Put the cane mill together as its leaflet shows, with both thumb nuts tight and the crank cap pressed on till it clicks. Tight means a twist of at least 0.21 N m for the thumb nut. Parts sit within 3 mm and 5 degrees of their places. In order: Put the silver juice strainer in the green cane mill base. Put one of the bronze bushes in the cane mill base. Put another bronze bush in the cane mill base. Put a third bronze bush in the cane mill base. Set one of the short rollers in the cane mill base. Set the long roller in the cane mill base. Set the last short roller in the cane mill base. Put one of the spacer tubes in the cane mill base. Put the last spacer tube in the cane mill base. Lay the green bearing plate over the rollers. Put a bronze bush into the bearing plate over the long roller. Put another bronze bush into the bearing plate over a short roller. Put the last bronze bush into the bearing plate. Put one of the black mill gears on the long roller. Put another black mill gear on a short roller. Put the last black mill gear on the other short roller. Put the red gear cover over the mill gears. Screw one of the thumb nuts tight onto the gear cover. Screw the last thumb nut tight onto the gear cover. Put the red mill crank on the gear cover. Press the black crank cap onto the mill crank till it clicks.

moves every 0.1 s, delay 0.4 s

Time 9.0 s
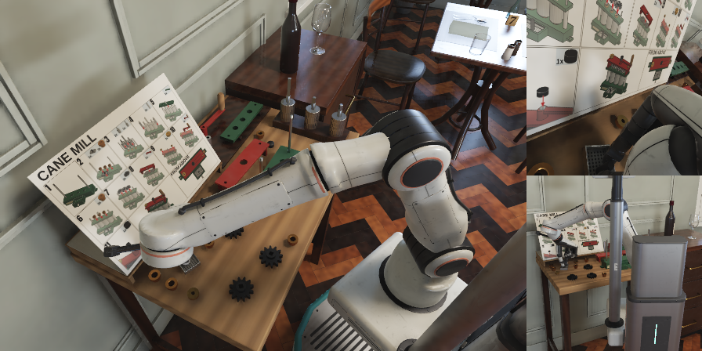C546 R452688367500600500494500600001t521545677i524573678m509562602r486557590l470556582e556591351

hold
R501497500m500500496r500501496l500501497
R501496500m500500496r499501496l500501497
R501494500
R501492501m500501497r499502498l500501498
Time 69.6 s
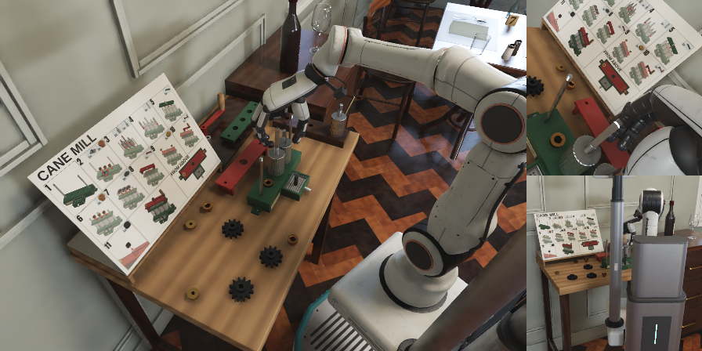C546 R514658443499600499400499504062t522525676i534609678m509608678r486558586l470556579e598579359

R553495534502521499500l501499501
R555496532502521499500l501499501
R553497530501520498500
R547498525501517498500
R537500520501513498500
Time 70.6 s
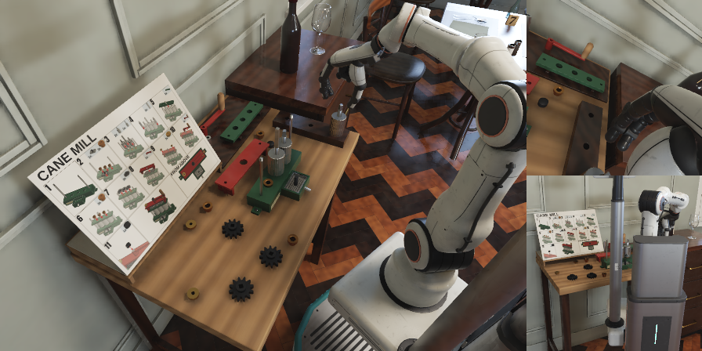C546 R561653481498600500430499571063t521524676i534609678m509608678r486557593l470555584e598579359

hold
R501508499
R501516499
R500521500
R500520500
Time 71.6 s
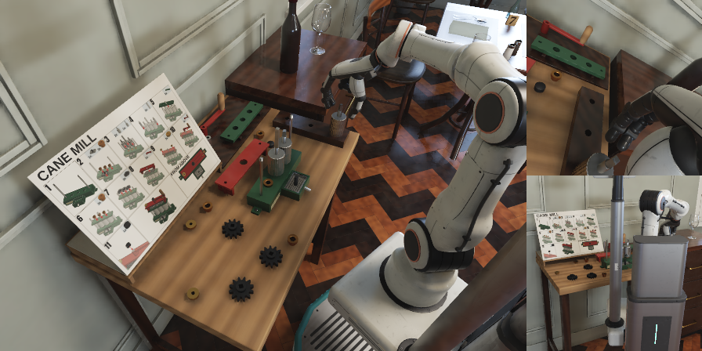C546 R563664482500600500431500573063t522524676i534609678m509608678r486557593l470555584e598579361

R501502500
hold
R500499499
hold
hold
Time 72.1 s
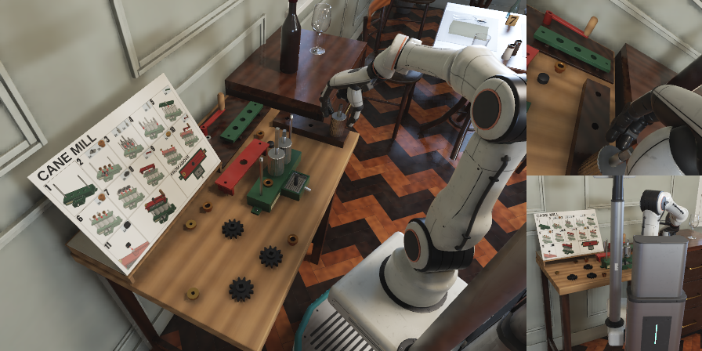C546 R563672482500600501431499573063t522524676i534609678m509608678r486557593l470555584e598579363

Rt500505500i500494500m500494500
Rt500511500i500488500m500489500
Rt500512500i500488500m500488500
Rt500510500i500494500m500495500
Rt500498500m500495500
Rt500508498i499494498m500496498r500500499l500500499
R499500500t501519495i498489497m500490496r500500496l500500496
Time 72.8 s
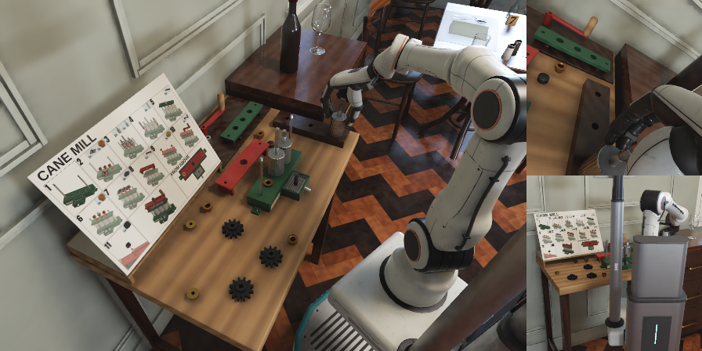C546 R563672482500600501431499573048t522531677i534600678m509601678r486557593l470555584e598579363

Rt502529492i498485496m500487495l501501496
R500499499r500500496l501501496
Rt503529492i498485497m500487496r500500496l501501496
Rr500500496
Rr500501496l500501497
R500498500r500501496l500501497
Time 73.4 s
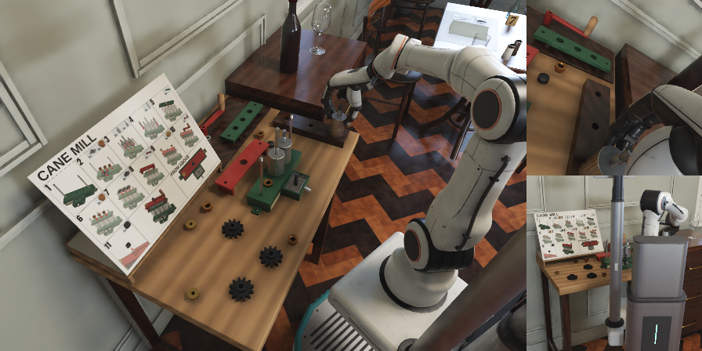C546 R563672482500600501431500573039t521535676i533596678m509596677r486557590l470556581e598579363

R500497499
R500495499t503527492i498486496r499501496l500501497
R500493500
R500490500t503525493i499487496m499489496r499502498l500501498
R500486500r500502498l500501499
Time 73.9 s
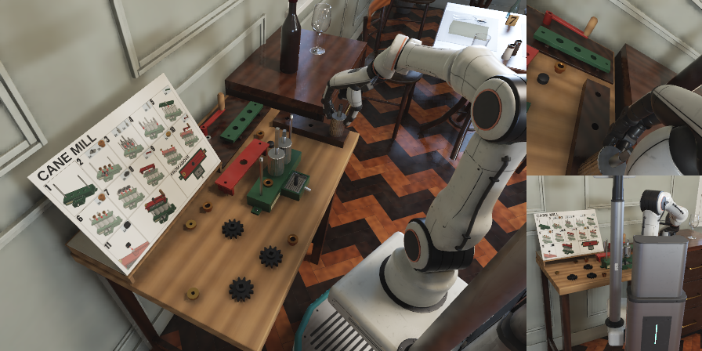C546 R563672482500600501431499573039t521535676i533595678m509595678r486557585l470557577e598579363

R500480499500499500500t502524494
R497472499r500502499
R487469496500496500500
R473472492500491500500
R459474488500486500500
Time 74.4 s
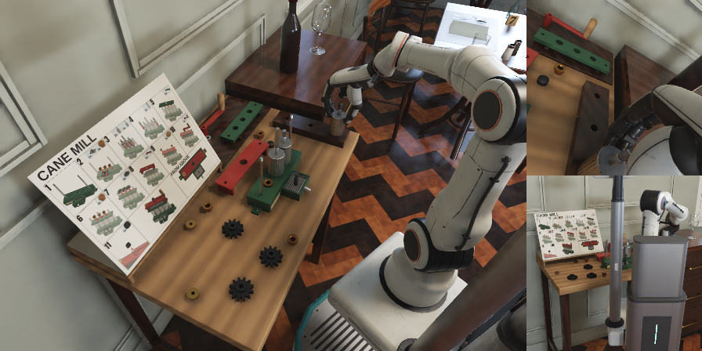C546 R563670482500600501431500573039t522536676i534595678m508596678r486559580l469559573e598579362

R450475485500483500500
R445474482500482501500
R445475480500482501500
R447475478499481501500
R448476474499481502500t502523494i498488497
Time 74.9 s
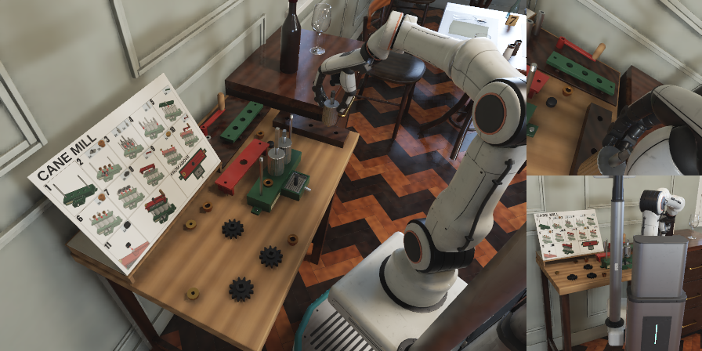C546 R552657479500600501422500563039t522535676i534595678m508595678r486561580l469559572e598579361

R451477469499482502500
R454478463499482502500
R460479457500482502500
R466480452500483502500
R474482448499484502500
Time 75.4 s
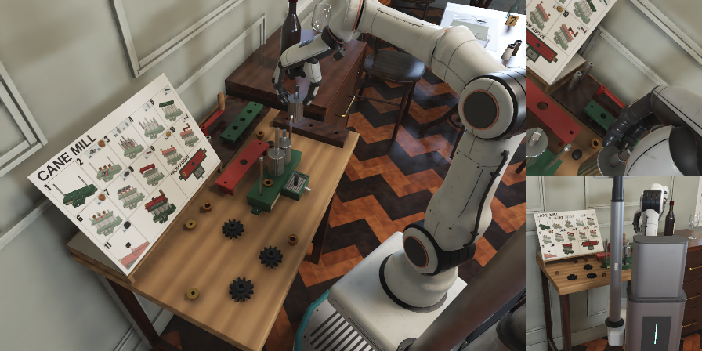C546 R522645468501600501405501533038t522535676i535595678m508595678r486561580l469559572e595580367

R480486446498484501500
R490496450499484501500
R499505458499485501500m500490496
R509519467498486501500
R515529474498487501500
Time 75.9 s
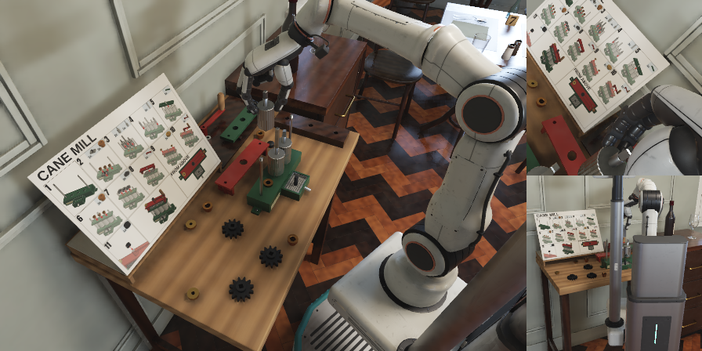C546 R503637448500600502400500504039t522535676i534595678m508595678r486561580l469559572e594580365

R516538483498490500500
R514539490498493500500
R509531496499496500500
R504520499
R502508499
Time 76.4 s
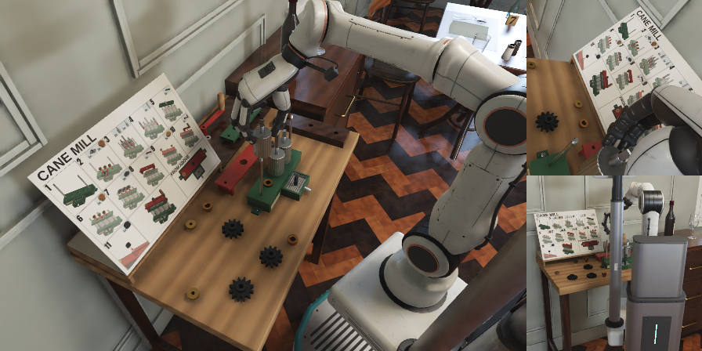C546 R501644424499600501404500473039t522535676i534595678m508596678r486561580l469559572e598579358

hold
hold
R501496500
hold
hold
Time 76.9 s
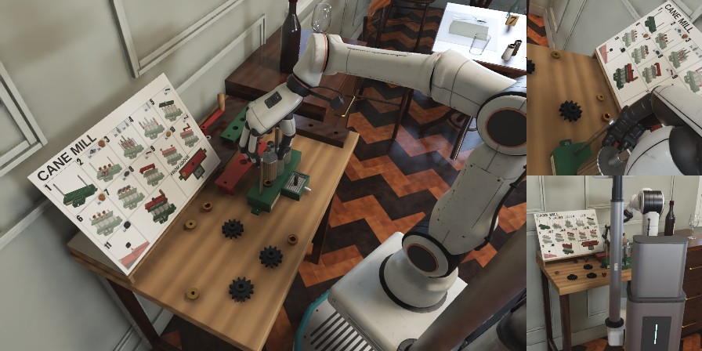C546 R504660421499600500406499466039t522535676i535595678m508595678r486561580l469559572e598579358

R501501499500501501500
R501505499500502502500
R501506500
R501504500500501501500
hold
hold
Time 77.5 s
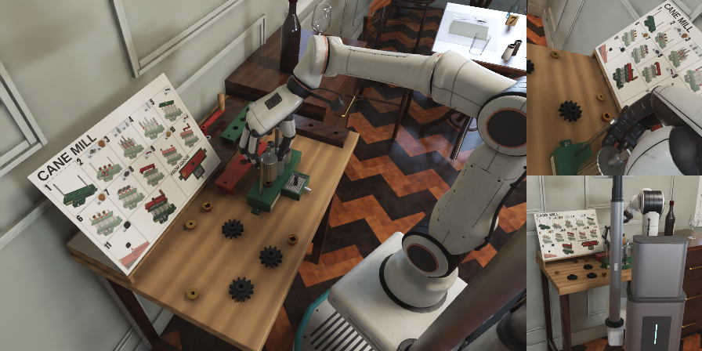C546 R504660421499600500406499467039t522535676i535595678m508595678r486561580l469559572e599579358

hold
R501496500
hold
hold
hold
hold
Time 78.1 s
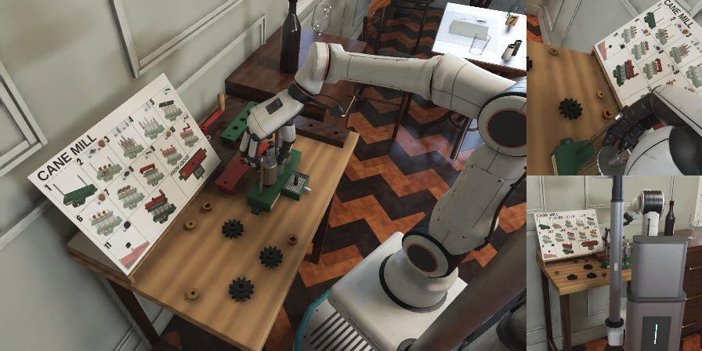C546 R504664421497600500405498469039t522535676i535595678m508595678r486561580l469559572e599579358

hold
R502503500
R502509500500501501500
R501507500
R501500499
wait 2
R501501500t501518496i498490498m501492497
Rt500506499i499497499m500497499
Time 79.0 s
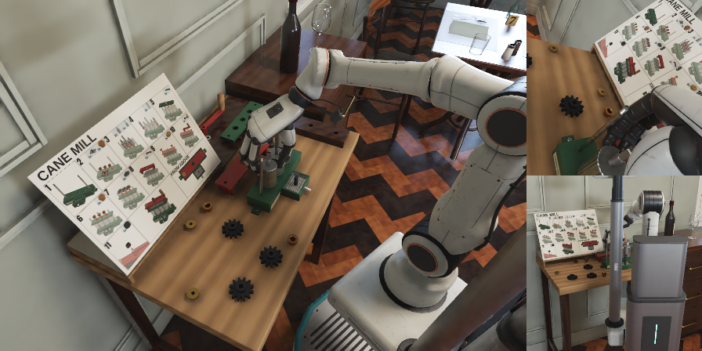C546 R504667421497600500405497470038t522535676i535595678m508595678r486561580l469559572e598579358

Rt500499500i500501500m500501500
Rt500499500i500501500
R501501500t500498500i500502500m500502500
R501500500t500498500i500502500m500502500
R501493500t500495500i500507500m500506500r500499502l500499502
R501485500t500493500i500508500m500508500r500498506l500500504
R501478500t500495500i499507500r500498505l500499505
R501475500i499503500m501503500r500498509l501497508
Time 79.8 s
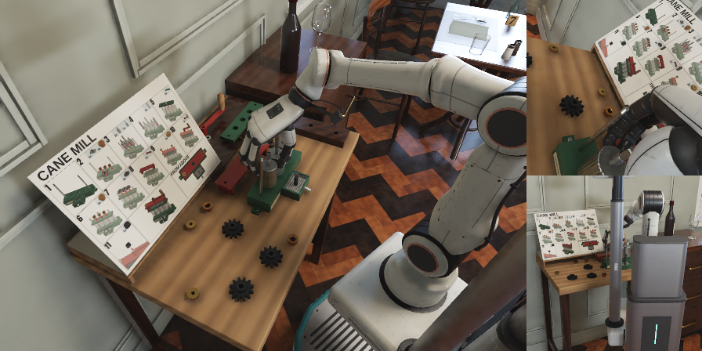C546 R504667421497600500405497470043t522533676i535598678m508598678r486561580l469559572e598579358

R500478500
R501484500r500499507l501499503
R501492500r500500503l501500502
Rr500500503l501500502
hold
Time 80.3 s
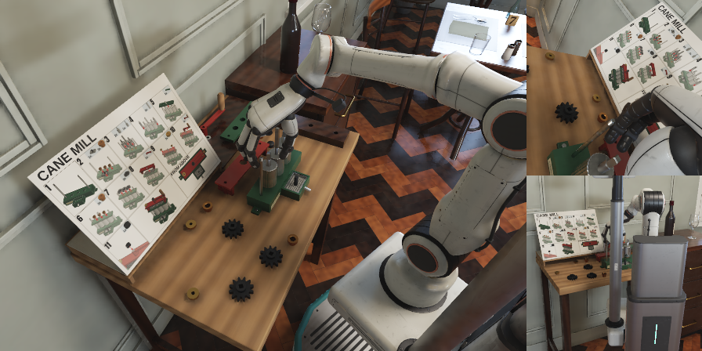C546 R505658421496600501405497470058t521527676i534606678m509606678r486558588l469557580e600579356

Rl500499502
hold
Rt500496501i499506501m499494497
Rt500483503i496520503m498476482
Rt500469501i494533500m499458454
Rt500466498i492532497m500465441
Rt500474496i492521496m502482450
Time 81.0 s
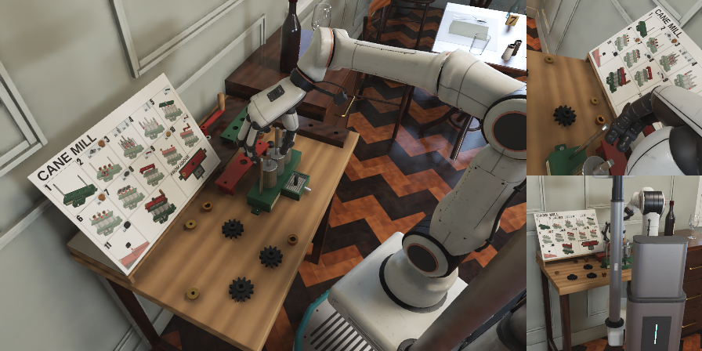C546 R505655421497600500405497470058t521526676i534606678m509606678r486557594l469555585e600579356

Ri494510497m501497479
Rm501499491
Rt500499500m500500495
hold
hold
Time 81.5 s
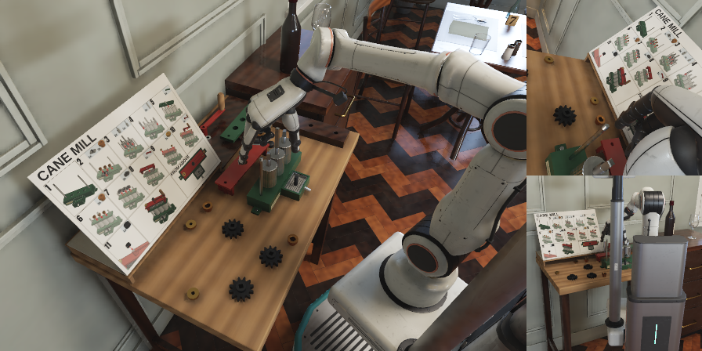C546 R505655421497600500405497470093t521489676i525645677m508562616r486557594l469555585e600579356

hold
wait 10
R500497500t500503501i500498501
R499487501t500508502i500487502
R498476504499501500500t500513502i500482502
R495466510498504501500t500512501
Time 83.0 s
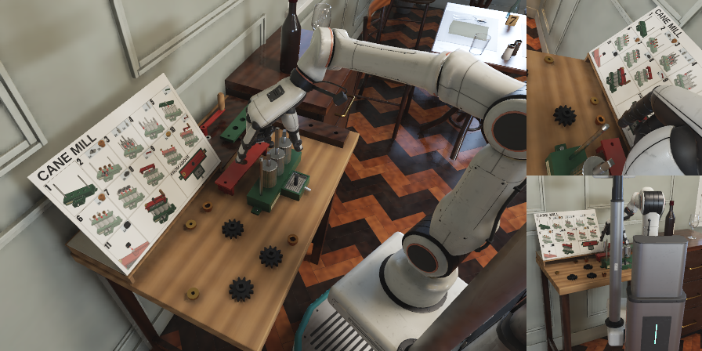C546 R505655421497600500405497470099t521484675i522648676m509562605r486557594l469555585e600579356

R492463518497506502500t500510500i500490500
R491469522497507502500t500508499i500489500
R490481524496508502500t500509500i500489500
R485493528496508502500t500509500i500490500
R481502533497508503500t500511500i500489500
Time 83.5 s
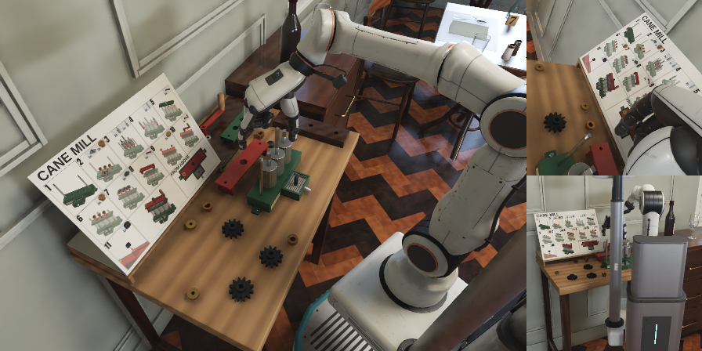C546 R503643424496600499404495473076t522498677i522630678m509562605r486557594l469555585e599579357

R483510535497507503500t500509500i500489500
R489514534498506503500t500509500i500488500
R495518533498506503500t500509500i500487500
R500519531498506503500t500510500i500487500
R496518528499505503500t500510500i500488500
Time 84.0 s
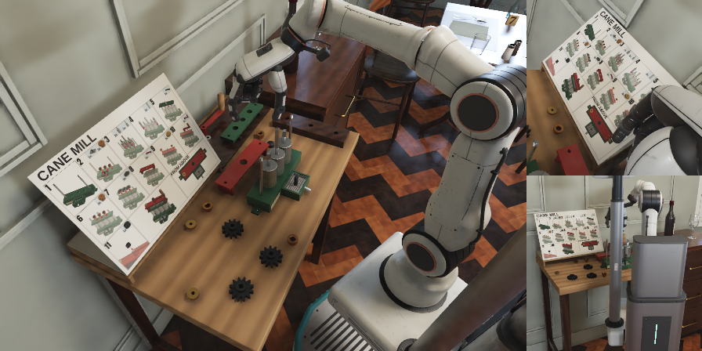C546 R495637437492599493401491486056t522511677i522615678m509562605r486557594l469555585e592580367

R487516523500504502500t500511500i500493500
R471517519500503502500t500512499
R457518517500503502500t500512499
R446518514500503502500t500505499i500492498m500500499r500500499l501501499
R441517512500502502500t499500500i499499499m500500501r500499500l501500500
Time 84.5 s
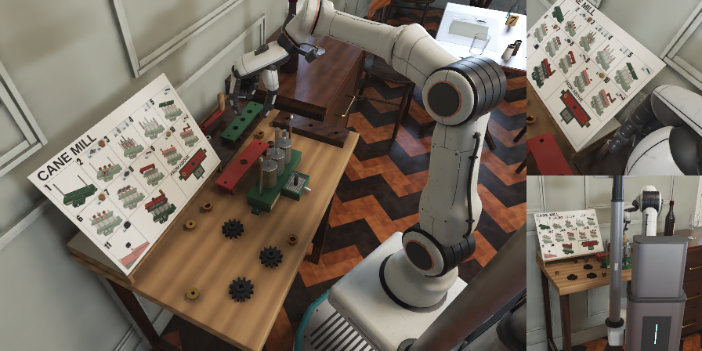C546 R490646455486598488401486497030t522527677i522594679m509561605r486557594l469555585e585583380

R440517510500502502500t499502501
R442517508t501508498i501494498m500500499r500500498l500500499
R450518506501502503500t500501500i499502500m500501500r500501500l500501500
R461518504t500504499i500499500
R477516502t501509499i501494499m500500497r500500497l500500498
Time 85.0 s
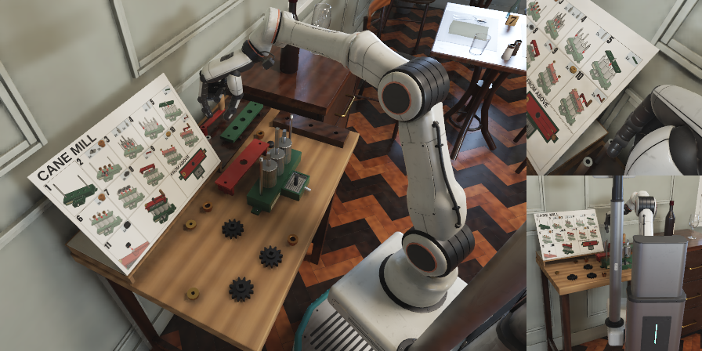C546 R467654463485598487401485501016t522538676i522588677m509561605r486557594l470556584e571592394

R489513501t500501500i500501500m500499500r499500500l500499500
R497507501t500497501i499504501m500500501
R500502500500501502500r500500502
hold
hold
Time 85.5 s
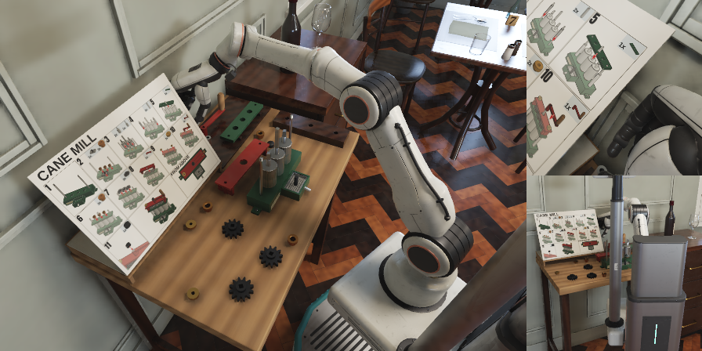C546 R443665467484598486401484503005t522547675i523585677m509562603r486557592l470556583e556604404

R501507500t500499500
R501514500
R501517500
R502514499
R502508499
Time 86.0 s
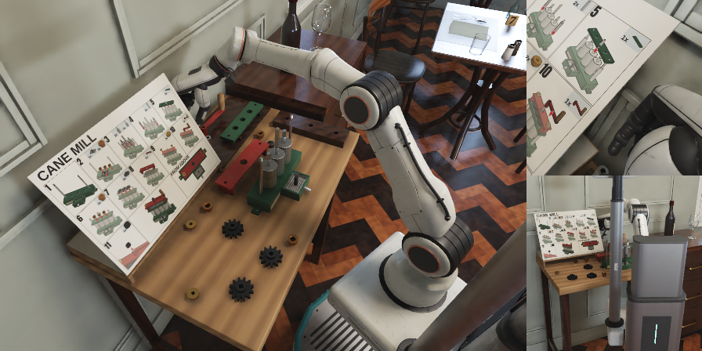C546 R442666467482597487402482504014t521541677i522592678m509562606r486557594l469555584e556604404

R501502500501500500500
R501499500
hold
Rt500502500i500498500
Rt500505500i500495500
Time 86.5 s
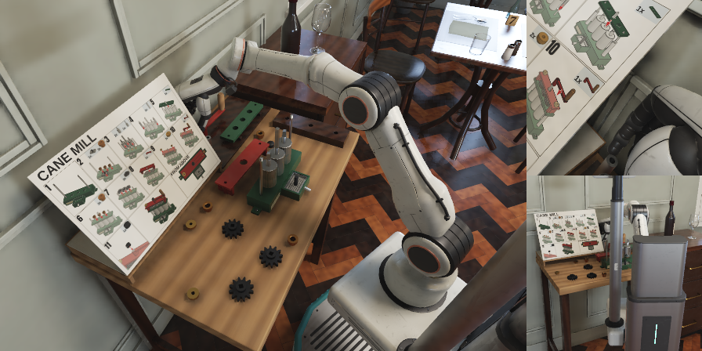C546 R442674467482597487402482504014t521541676i522592678m509562606r486557594l469555584e556605404

R502499499
Rt500504500i500495500
Rt500504500i501495500
R501498500i501495500
Rt500504500i501495500
Rt500501500i500498500
